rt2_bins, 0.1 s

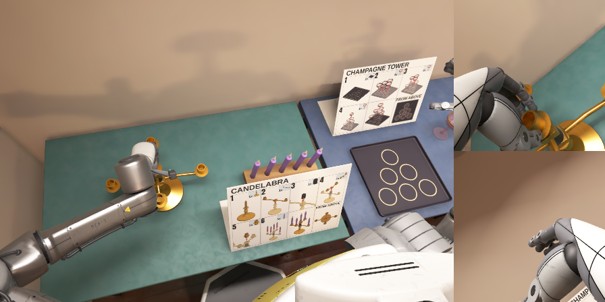R 316 -592 559, 86 51 -11, 51 -80 30, 104, tips 9 -10 133, 25 112 135, 7 113 135, -11 113 131. L 596 129 253, -1 0 -100, -92 38 1, 25, tips 15 -29 133, 25 -73 135, 6 -69 135, -11 -46 60. Base. Camera 185 171 1123, 36 -28 -89, -50 -86 7

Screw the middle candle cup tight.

0 128 128 128 128 128 128 0 128 128 128 128 128 128 128 128 128 128 128 128 128 128 128 127 128 170 171 128 126 128 128 130 128 128 129 128 128 129 132 128 128 128
